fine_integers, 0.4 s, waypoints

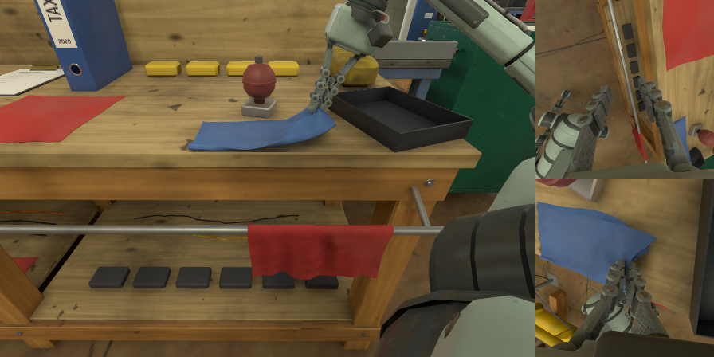R 425 -495 925, 24 24 -94, -66 -67 -34, 3. L 651 103 1047, 25 -24 -94, 66 -67 35, 44. Camera 131 -62 1107, 58 -58 -57, -70 -71 0
42526,-49464,92471,-26039,10765,-1896,260,65104,10283,104723,26000,10679,1954,4410

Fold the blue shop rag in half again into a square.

41699,-49933,90416,-26690,11035,-1532,0,65105,10292,104722,25999,10681,1955,4410
